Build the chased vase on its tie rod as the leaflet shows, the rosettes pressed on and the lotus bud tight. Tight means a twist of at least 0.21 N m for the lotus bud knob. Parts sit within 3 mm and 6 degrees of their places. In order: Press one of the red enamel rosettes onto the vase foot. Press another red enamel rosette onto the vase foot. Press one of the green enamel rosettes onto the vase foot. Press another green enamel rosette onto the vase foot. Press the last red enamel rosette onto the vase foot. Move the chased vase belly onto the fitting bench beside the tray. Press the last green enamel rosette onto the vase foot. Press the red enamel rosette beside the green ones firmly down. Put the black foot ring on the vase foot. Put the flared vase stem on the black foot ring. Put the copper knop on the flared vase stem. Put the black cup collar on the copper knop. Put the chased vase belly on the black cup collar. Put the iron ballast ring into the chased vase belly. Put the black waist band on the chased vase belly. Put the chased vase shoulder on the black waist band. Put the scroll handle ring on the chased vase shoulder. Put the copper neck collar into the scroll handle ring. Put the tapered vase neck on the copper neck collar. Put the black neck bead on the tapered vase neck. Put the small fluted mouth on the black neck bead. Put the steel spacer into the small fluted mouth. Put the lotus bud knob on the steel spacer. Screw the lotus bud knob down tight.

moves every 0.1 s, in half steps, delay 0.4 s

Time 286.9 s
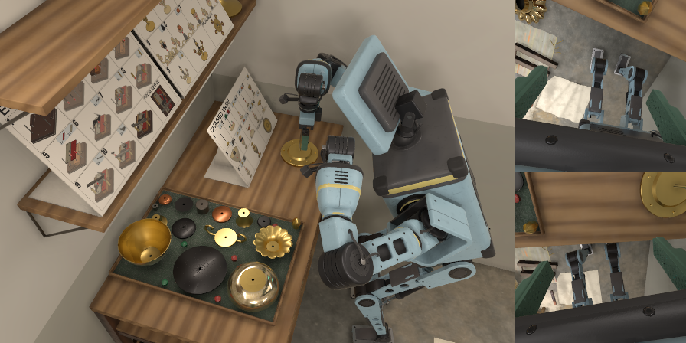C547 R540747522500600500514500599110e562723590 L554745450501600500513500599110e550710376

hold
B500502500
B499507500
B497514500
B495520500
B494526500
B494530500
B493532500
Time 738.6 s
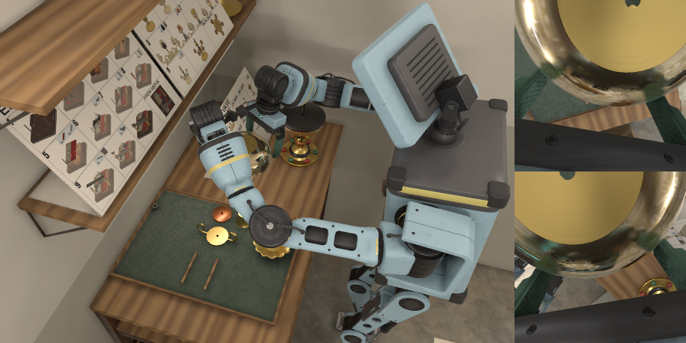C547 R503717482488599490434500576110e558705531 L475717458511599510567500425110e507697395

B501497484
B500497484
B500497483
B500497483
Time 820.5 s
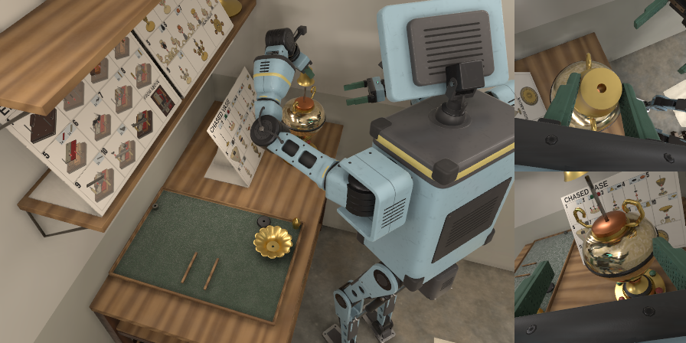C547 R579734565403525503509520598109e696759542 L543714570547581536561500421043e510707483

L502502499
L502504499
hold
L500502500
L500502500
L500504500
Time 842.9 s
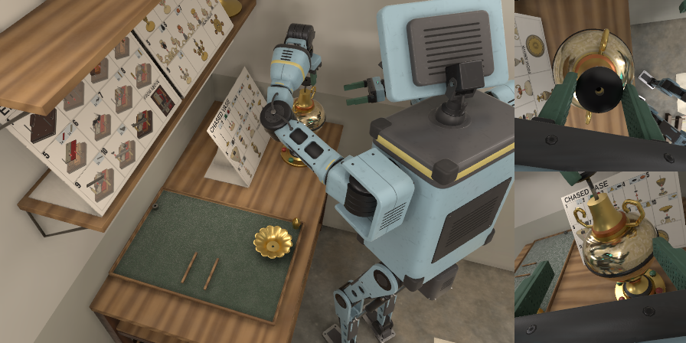C547 R579734565403525503509520598109e696759542 L543723570517596522580500439050e516699488

L500504500
L500504500
L500506500
L500506500
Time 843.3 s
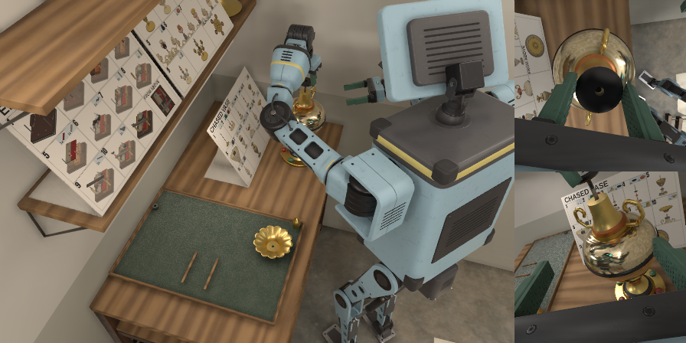C547 R579734565403525503509520598109e696759542 L543724570517596522580500439050e516700488

L500506500
L500508500
L500510500
L500510500
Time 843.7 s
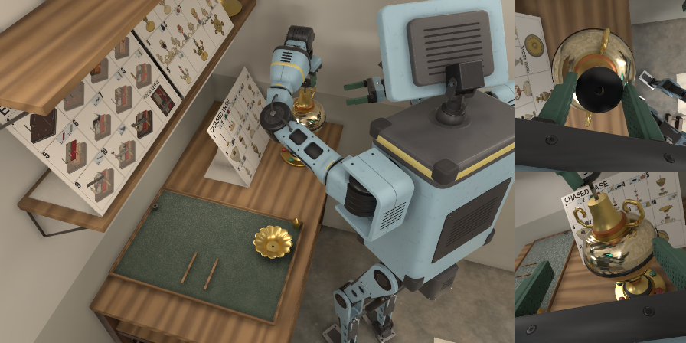C547 R579734565403525503509520598109e696759542 L543725570517596523580500439050e515700488

L500510500e495500497
L500512500
L500512500
L499510498
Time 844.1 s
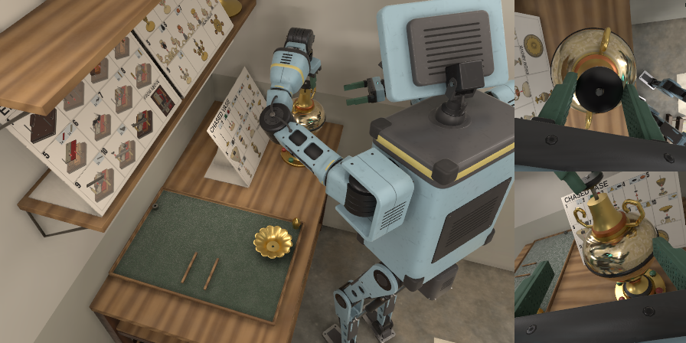C547 R579734565403525503509520598109e696759542 L543727570517596523580500439050e515702488

L499510498
L500512500
L500512500
L500510500
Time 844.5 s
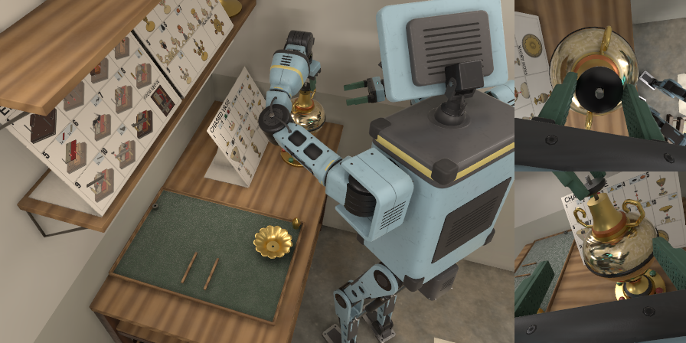C547 R579734565403525503509520598109e696759542 L543729570517596523579500439050e514702488

L500508500
hold
hold
hold
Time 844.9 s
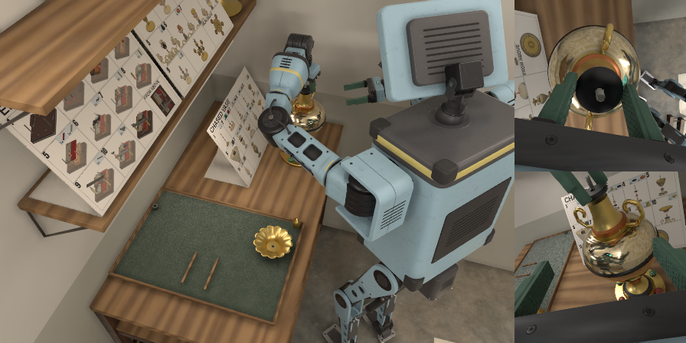C547 R579734565403525503509520598109e696759542 L543732570517596522580500439050e514704487

hold
L500502500
hold
L500502500
L500502500
L500504500
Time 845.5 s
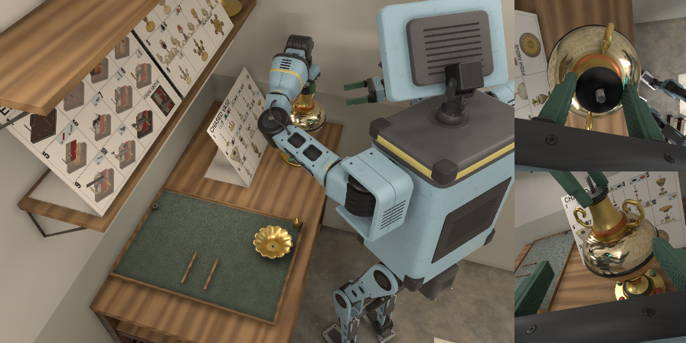C547 R579734565403525503509520598109e696759542 L543732570517596523580500439050e514704487

hold
L500504500
hold
hold
